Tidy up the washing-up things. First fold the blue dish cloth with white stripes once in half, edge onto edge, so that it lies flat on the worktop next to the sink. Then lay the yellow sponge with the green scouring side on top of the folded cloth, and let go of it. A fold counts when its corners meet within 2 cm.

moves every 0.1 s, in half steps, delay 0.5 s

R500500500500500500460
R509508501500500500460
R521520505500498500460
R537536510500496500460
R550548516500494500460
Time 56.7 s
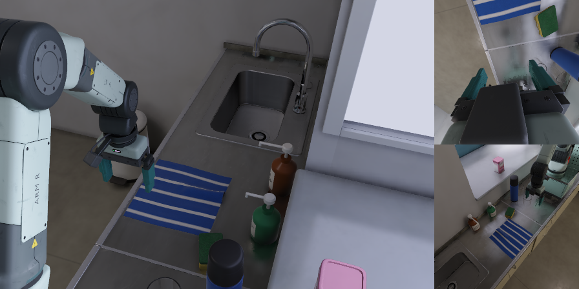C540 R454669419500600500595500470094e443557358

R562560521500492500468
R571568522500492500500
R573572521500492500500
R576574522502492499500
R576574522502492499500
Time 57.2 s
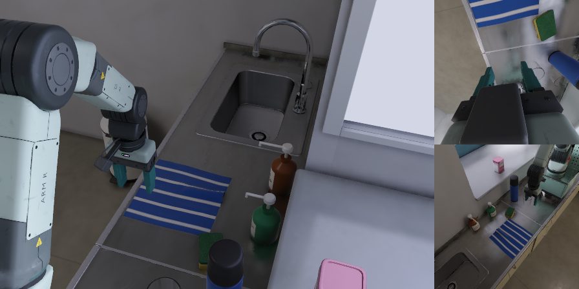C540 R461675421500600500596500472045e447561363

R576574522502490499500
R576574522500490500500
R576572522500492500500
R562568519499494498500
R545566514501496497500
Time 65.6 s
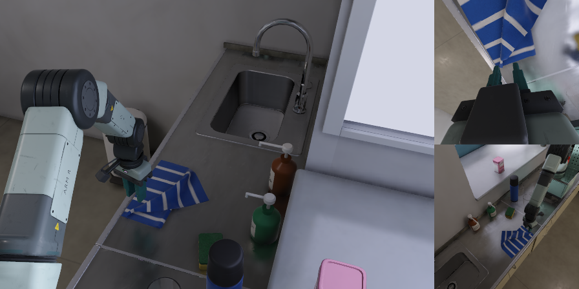C540 R454713452500600500581500441028e442597397

R595502528502536499500
R590504528502536499500
R567514521500528500500
R550530514500518500500
R524536508500508500500
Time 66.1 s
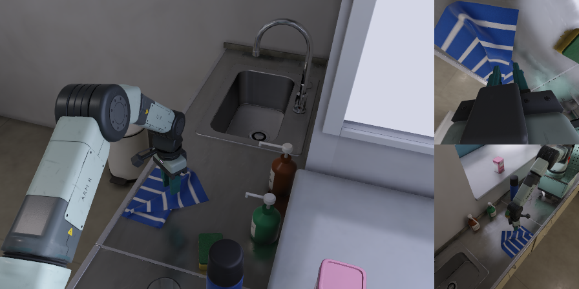C540 R476713459500600500559500419028e451605399

R510534503502504499500
R500522500
hold
hold
hold
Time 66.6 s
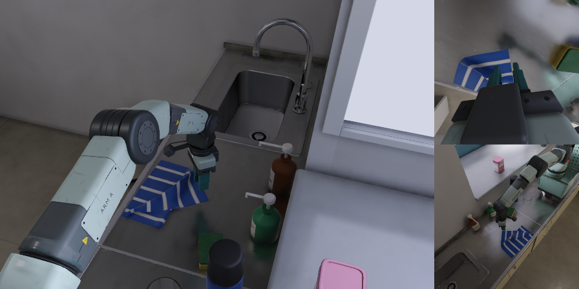C540 R496717465500600499535500406028e463622401

hold
R500516500
R500532500
R499544498
R500542500
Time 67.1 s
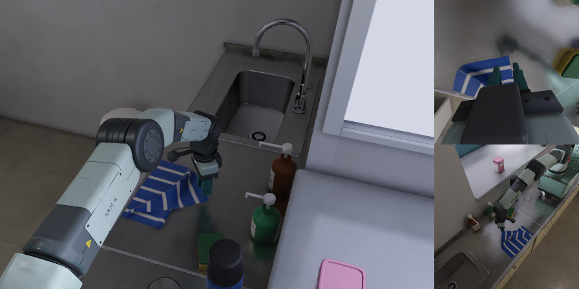C540 R497721465500600500534500406028e463623401

R500538500
R500530500
R500518500
R500506500
hold
hold
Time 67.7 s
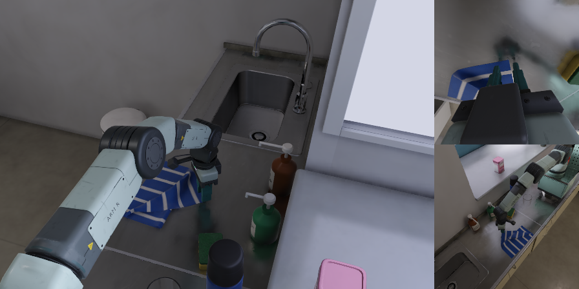C540 R496730464500600500534500406028e464631401

R499502503498500501472
R498502505
R496502508
R496502508
R496502506
R498502505
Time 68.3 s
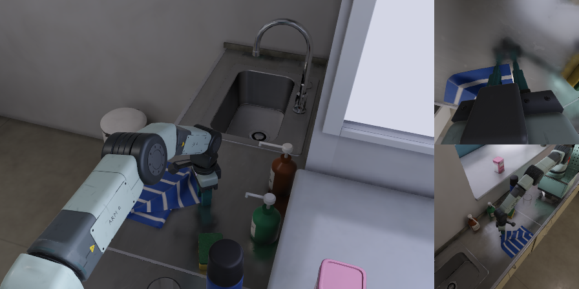C540 R497732465500600500534500406028e464633401

hold
hold
hold
R497490503502492499500
R492474507504484499500
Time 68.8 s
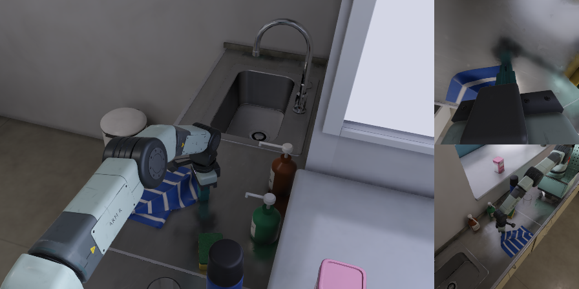C540 R496732467500600500534500406002e464636402

R483456519506476498500
R475448526508470497500
R463448539509466497500
R453454548514464497500
R446466557516464497500
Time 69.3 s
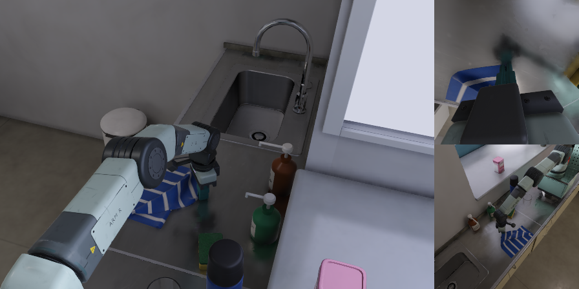C540 R495731467500600501537501407002e464635402

R443474560517466494500
R438490564516468492500
R437500569518468491500
R435514569518468491500
R438520566520468491500
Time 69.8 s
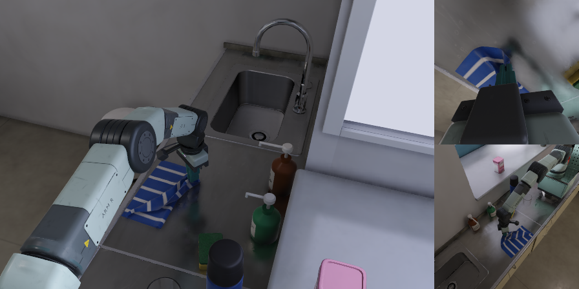C540 R485718478501599512564508424002e458625402

R449528554521470488500
R463530540521472488500
R477532525519474489500
R484530516516478490500
R489530510511488494500
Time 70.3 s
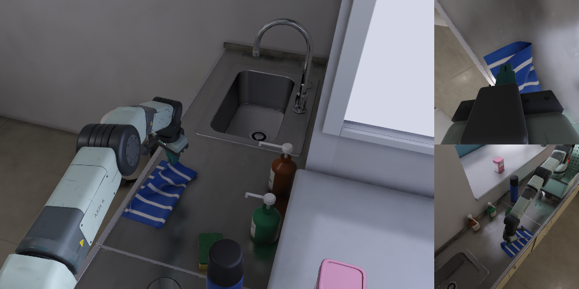C540 R469719495503596527584512447002e451633405

R492532507
R495522504
hold
hold
hold
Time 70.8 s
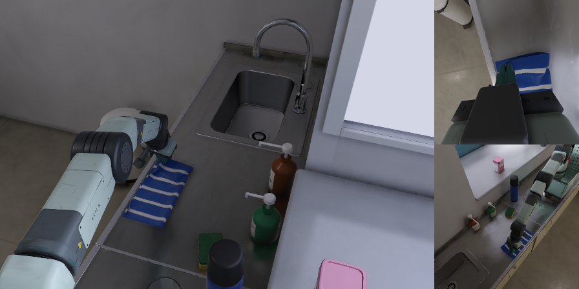C540 R463726502505591541593511466002e448635405

R500500500500500500526
R498498501
R494498502
R491500505
R483502506
R477498508
R475490509
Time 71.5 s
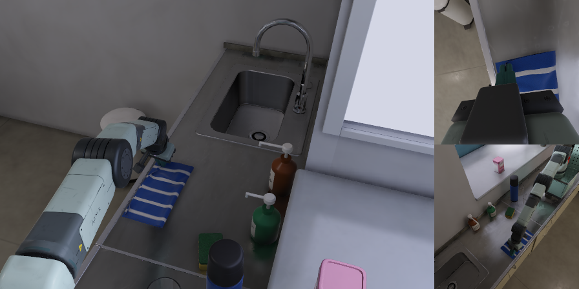C540 R462729502505590542593511466007e447640405

R480484509
R488470502
R497458492
R502452487
R502456487
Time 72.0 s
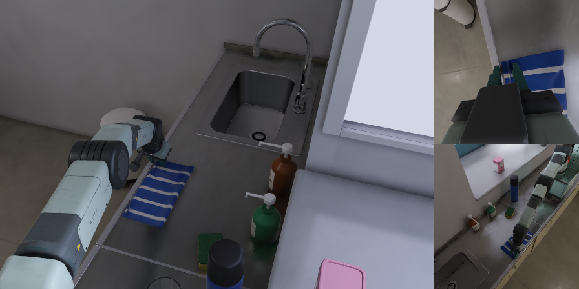C540 R457729504505590542594511466028e444641406

R501470491
hold
hold
hold
R509498484496498499540
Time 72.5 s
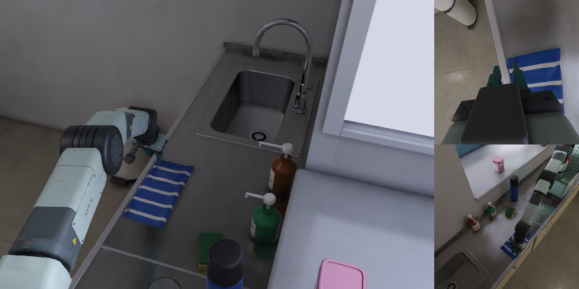C540 R456720503505590543594511466028e443632406

R518496466494494500540
R530494447493492498540
R536496432491490499540
R546492418487490498540
R549492411485488499540
R553490403485486499540
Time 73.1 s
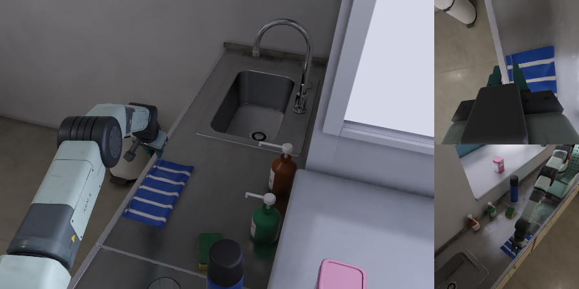C540 R457717500504591541594510467028e444626405

R554492400485486499534
R554490400485486499500
R553492403485488499500
R553492403485488499500
R553492403485488499500
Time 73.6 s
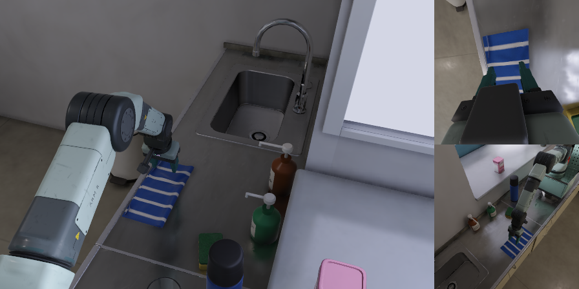C540 R469715478502595531597506477067e455607399

R556490400483486500500
R553490403485486499500
R555490402485486499500
R554490405485488499500
R553490403484488497500
